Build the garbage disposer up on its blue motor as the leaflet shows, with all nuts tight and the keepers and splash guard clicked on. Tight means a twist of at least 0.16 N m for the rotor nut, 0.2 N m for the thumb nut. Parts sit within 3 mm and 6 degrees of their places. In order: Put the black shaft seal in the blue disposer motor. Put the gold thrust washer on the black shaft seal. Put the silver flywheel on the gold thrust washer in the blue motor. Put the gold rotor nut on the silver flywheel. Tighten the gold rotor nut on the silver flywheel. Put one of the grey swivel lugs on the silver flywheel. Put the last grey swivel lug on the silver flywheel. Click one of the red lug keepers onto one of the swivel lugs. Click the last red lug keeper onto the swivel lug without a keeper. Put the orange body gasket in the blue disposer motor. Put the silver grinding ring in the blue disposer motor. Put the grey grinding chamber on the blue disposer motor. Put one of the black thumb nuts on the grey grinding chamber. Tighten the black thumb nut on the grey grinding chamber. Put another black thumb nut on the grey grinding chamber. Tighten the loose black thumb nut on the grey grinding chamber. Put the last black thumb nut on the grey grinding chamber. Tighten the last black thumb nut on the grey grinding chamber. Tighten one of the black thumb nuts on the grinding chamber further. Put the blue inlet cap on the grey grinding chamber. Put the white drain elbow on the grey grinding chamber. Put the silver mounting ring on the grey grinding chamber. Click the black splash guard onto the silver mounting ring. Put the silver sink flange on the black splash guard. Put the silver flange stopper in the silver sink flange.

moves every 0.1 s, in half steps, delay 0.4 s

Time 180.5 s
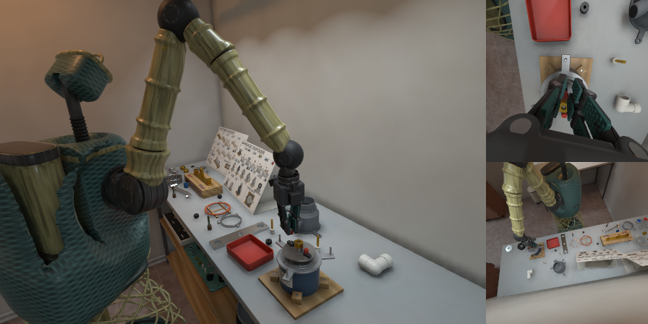C519 R525618441500600500596500528013e456465463

R500526498e529514523
R498512500
R500506500500500498500
hold
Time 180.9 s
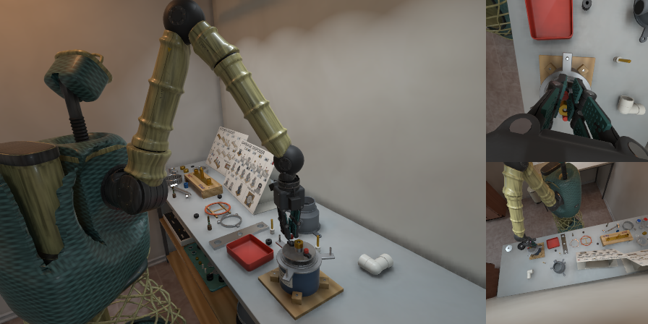C519 R526623439499600500596500528013e463468466

hold
R500500500
R500496500
hold
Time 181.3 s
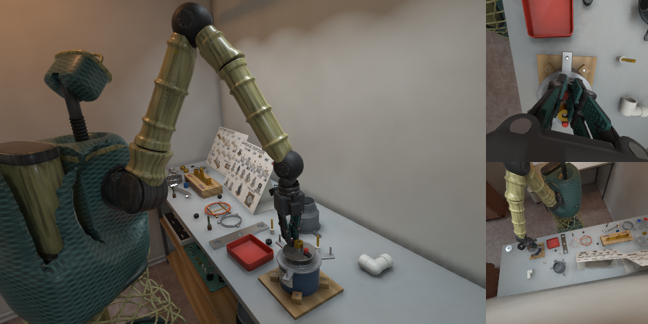C519 R526625439500600500596500528013e464468468

hold
R500498500
hold
hold
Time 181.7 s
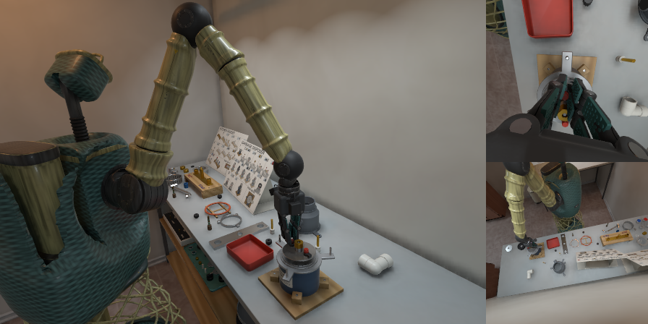C519 R526625439500600500596500528013e463468468

R500498500500500500514
hold
hold
hold
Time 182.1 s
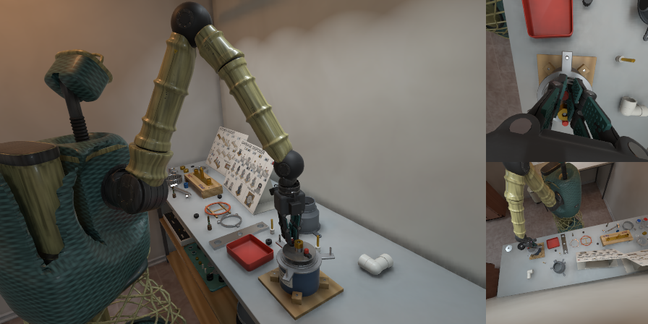C519 R526625439500600500596500528013e463468468

hold
hold
R498482502e487498529
R498468502e476496545
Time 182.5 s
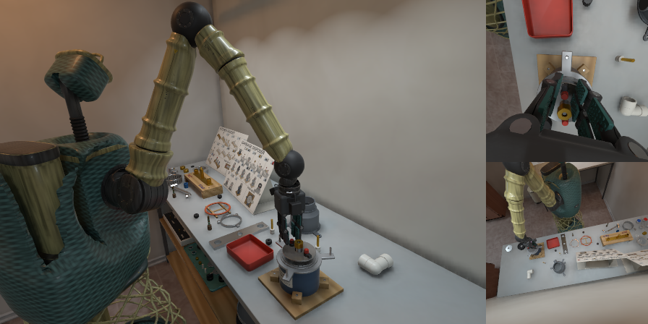C519 R526625439500600500596500528027e463468468

R498474504e478494511
R498490500e487490471
Re492490452
Re494490448
R498498502500500500505e492492450
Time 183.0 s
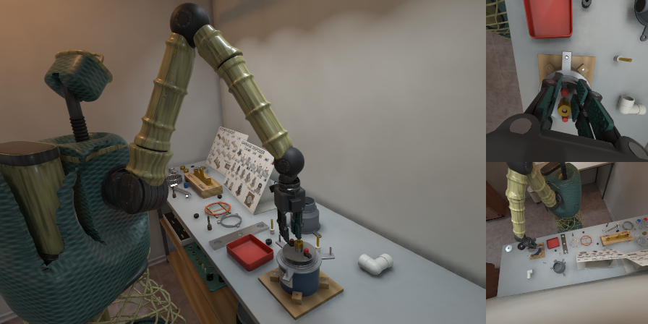C519 R526620439500600500596500528027e460467472

R497478516498504500500
R496448540500514500500
R493436570500520500500
R488446591500524500500e440496595
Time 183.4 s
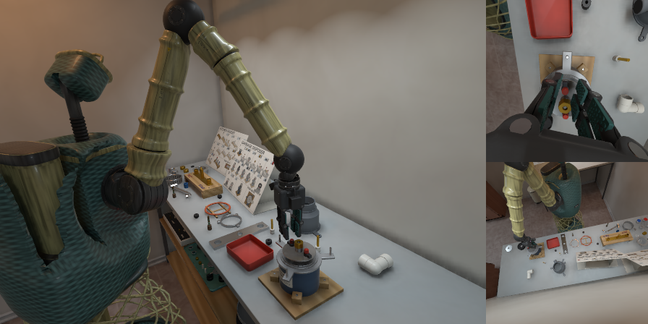C519 R526620439500600500596500528027e458465461

R489462599500526500500
R491472603500528500500
R489470603502528500500e444514591
R485466603502526500500
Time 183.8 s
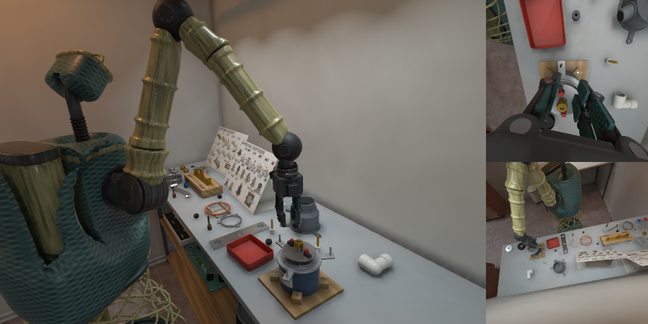C519 R525610450500600500599500517032e445463476

R483468605502526502500
R481476605502528502500
R475488603502528500500e440528579
R463498602502526500500e437528569
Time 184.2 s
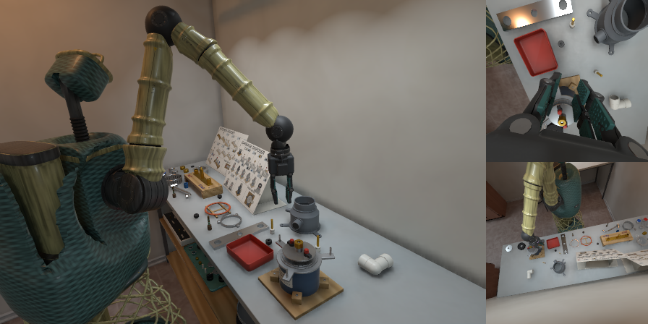C519 R522603472501600499600499496032e432466497

R453508598502526500500e445510529
R448516593502528500500e459492490
R444526585502528502500e471484471
R438534581502526502500e480484467
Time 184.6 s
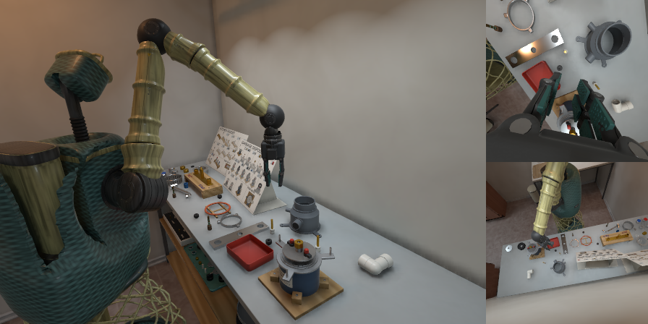C519 R517598495500600499597499476032e418472515

R433540575502526500500e488484469
R429546567502528500500e495488478
R427552560504528500500e499494486
R427556556504526500500e498500496
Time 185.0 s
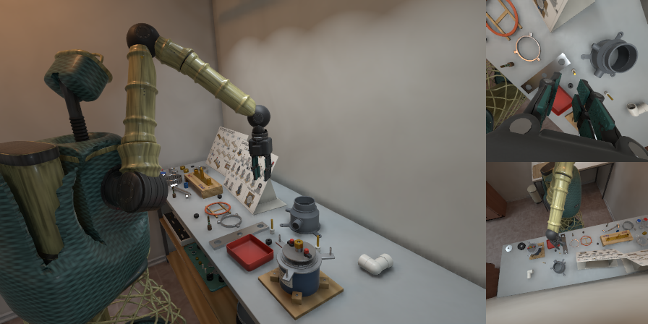C519 R507602512500600499591499459032e412471514

R422556552502526502500e500502502
R422554552502526502500e506502502
R422556552502528502500e506504508
R424556550502528502500e516504509
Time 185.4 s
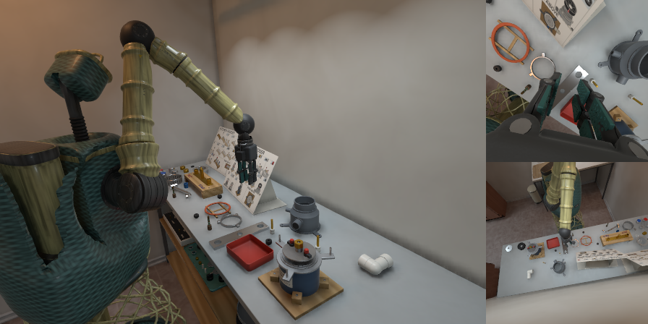C519 R492612527501600499581499441032e408469511

R428564547502526500500e535506516
R438572543502526500500e536518536
R455574530502522502500e536528546
R471568517502514502500e546528542
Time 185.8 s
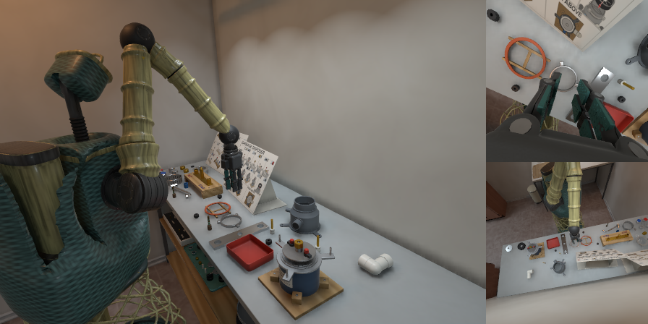C519 R474626540500600499566499424032e408472514

R486552507e551520530
R496538502e547514518
R500522500e532508508
R500508500
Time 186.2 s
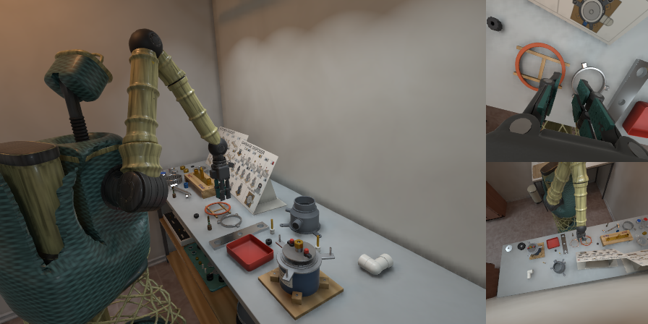C519 R462641548501600499552499414032e414477524

hold
hold
hold
R498524502
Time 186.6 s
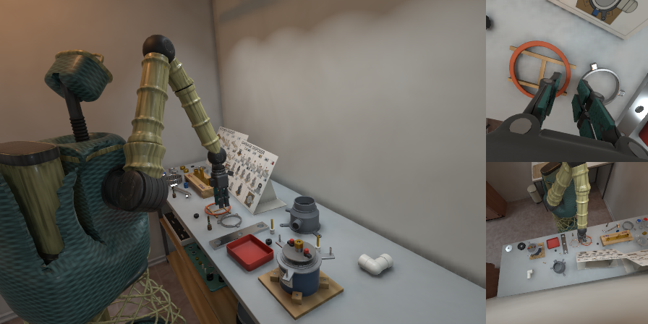C519 R461648549500600500551500414032e421479527

R496546502
R498550502
R498538500
R496524498
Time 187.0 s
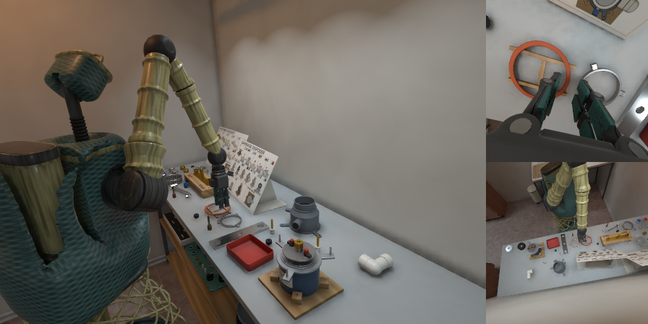C519 R461648549500600500551500414032e421479527

R498514500
R500508500
hold
R498498500
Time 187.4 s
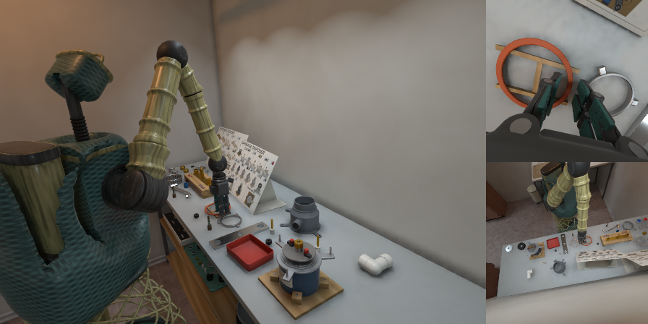C519 R460659549500600500551500414032e433485533

R498498500500500500468
hold
hold
hold
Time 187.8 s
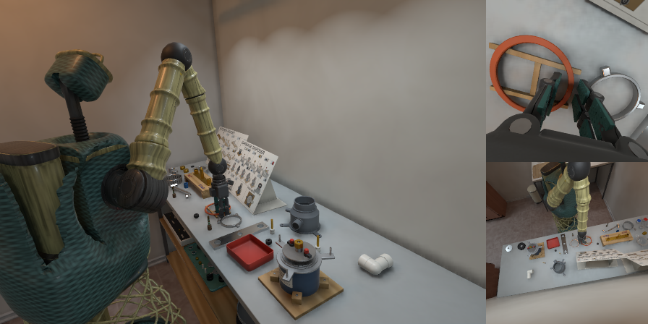C519 R460660549500600500551500414032e434486533

R500496500
R500480500
R498464500
R496454498
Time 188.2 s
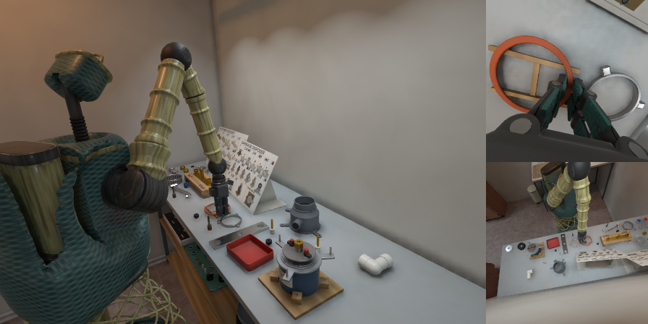C519 R460660549500600500551500414013e434486533

R498458498
R502474498
R502492500
hold
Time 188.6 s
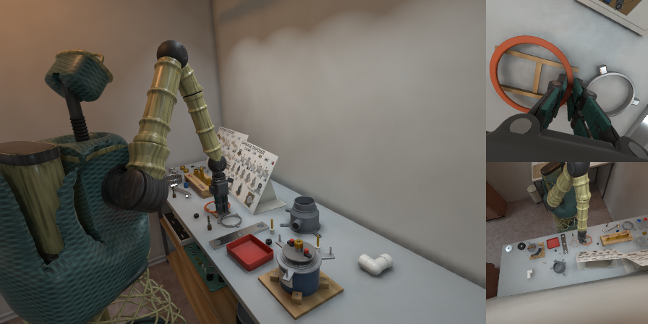C519 R460655549500600500551500414013e426482529

hold
R500482500
R504460498e455482480
R516436489500506498500e436474465
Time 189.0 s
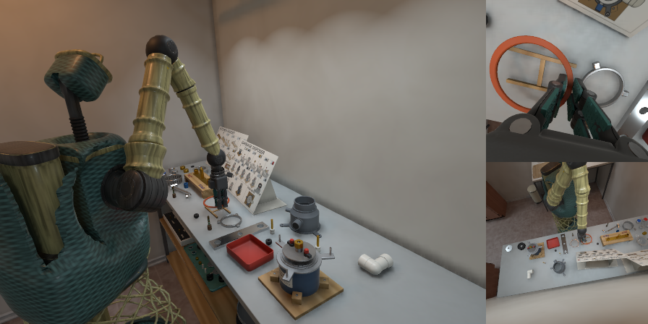C519 R460650549500600500551500414013e423480527

R531426479498512498500e452468450
R560438463496518498500e482476461
R584458452494524498500
R592470448492526498500
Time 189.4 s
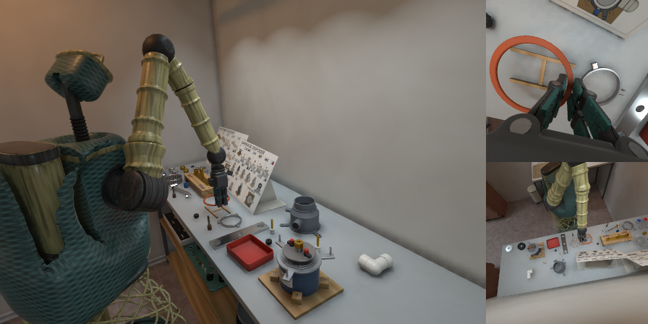C519 R461646549500600500551500414013e418478525

R589474444492526498500
R585478436494526496500
R583482428494526496500
R578486422492524496500
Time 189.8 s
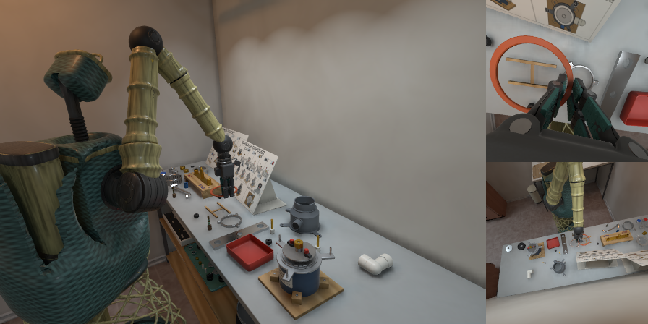C519 R475632540501600497537497407013e415473517

R574486418492524498500e535512514
R568490417492526498500e537514516
R564494413492526498500
R560494409492526498500e543518518
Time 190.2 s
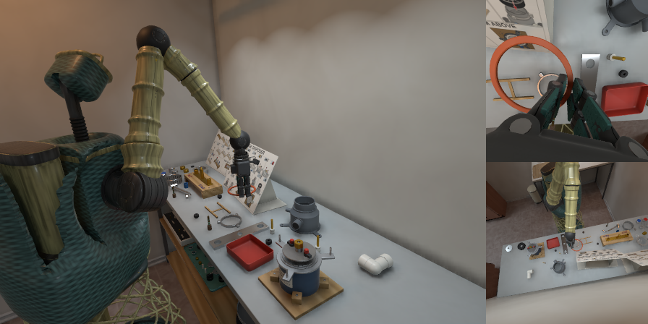C519 R494627525501600493518493402013e423473517

R557492403492526498500e543520520
R551488403492524498500
R545484400492524500500
R541484396492526500500
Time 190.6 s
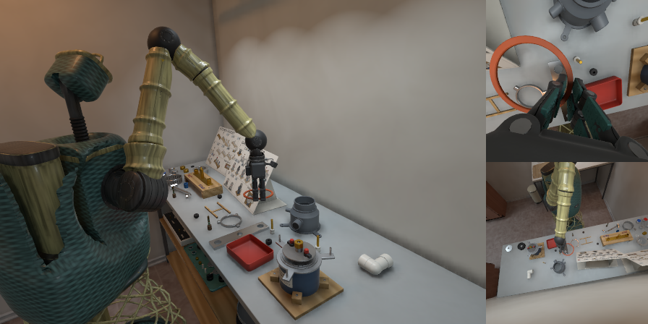C519 R508625507499599489499489401013e433476518

R535484396490526500500
R525484395490526500500
R519482391492526502500
R513480391492524502500
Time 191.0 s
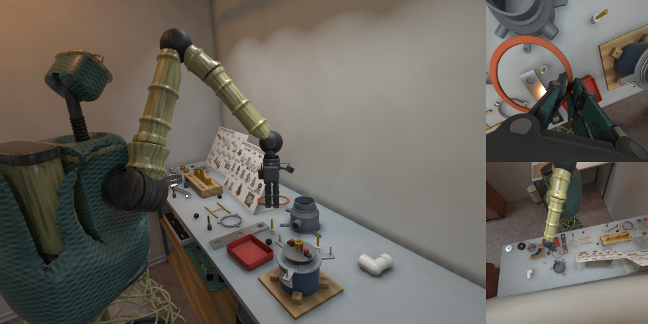C519 R519622485496599485480484403013e443477516

R509478389492524502500e539510488
R501474392492526502500e537510486
R495472390492526502500e537506482
R493474390492526502500e541506480
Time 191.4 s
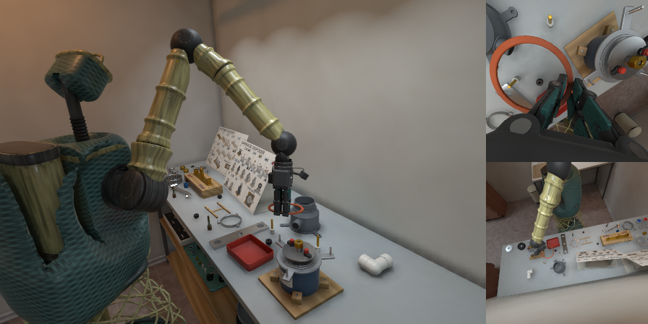C519 R524618462491598481462479410013e453478512

R491482396492524504500e547510478
R492500414494520504500e549516480
R493516436494516502500e549518484
R496524464e540516490
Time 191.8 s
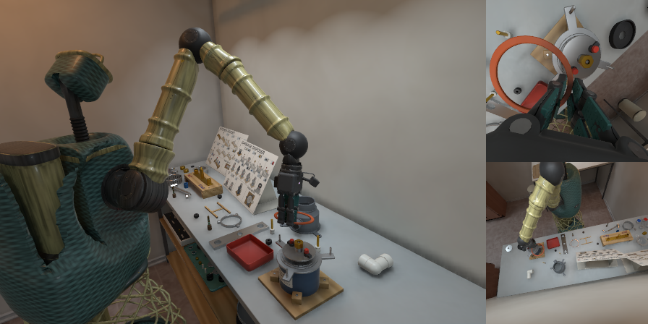C519 R524612438486597480446475419013e461478506

R499524488498502500500
R498514498
R498504500
hold
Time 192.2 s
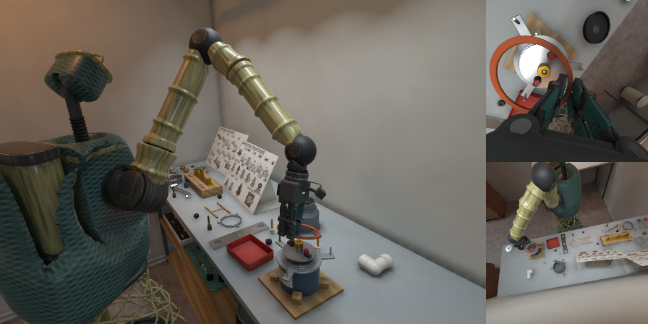C519 R523613422480596479436471429013e471481501

hold
hold
R502512500498500502500
R502524500496500502500
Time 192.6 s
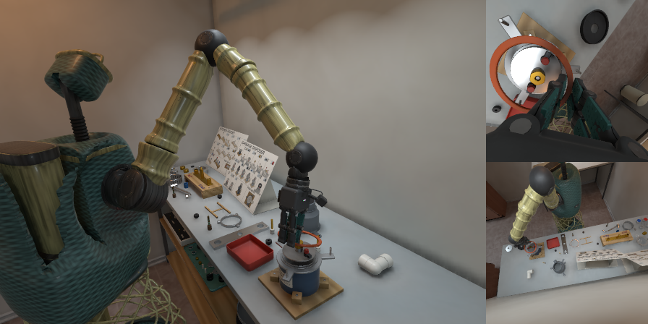C519 R523616421481596478436471429013e472482501

R504534500496500502500
R502534500496500502500
R498528498
R496522498500500500500
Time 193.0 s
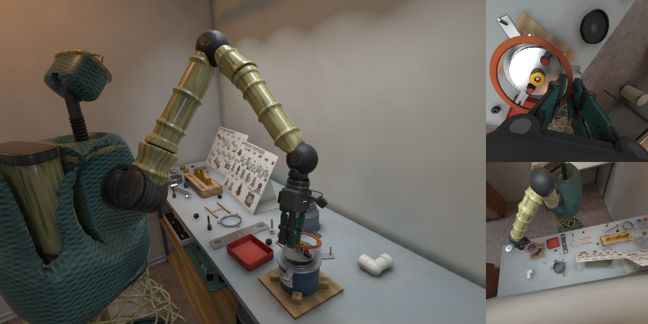C519 R523618421479595477436469429013e475484502

R496512498
R496504496
R498502498
R498502498
